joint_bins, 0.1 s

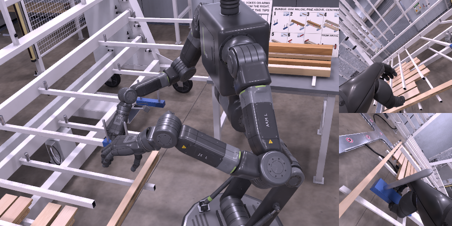R joints 16 27 -30 87 46 -53 -43, 461 -162 73, 17 -9 -98, 51 86 1, 25, tips 15 26 124, 24 66 125, 6 66 126, -10 43 56, -22 42 51. L joints 1 48 12 123 63 -63 -7, 433 314 349, 31 -14 -94, -84 41 -34, 60, tips 15 -9 124, 21 -84 125, 4 -84 125, -12 -85 122, -27 -87 109. Torso joints 390. Base. Camera 364 1203 1076, -9 -83 -54, -98 17 -10

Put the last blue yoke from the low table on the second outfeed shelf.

129 128 128 127 129 128 127 27 128 128 128 128 128 128 128 128 128 128 128 128 128 128 128 128 128 128 128 128 128 128 158 128 128 128 128 128 128 128 128 128 128 128 128 128 128 128 128 128 128 128
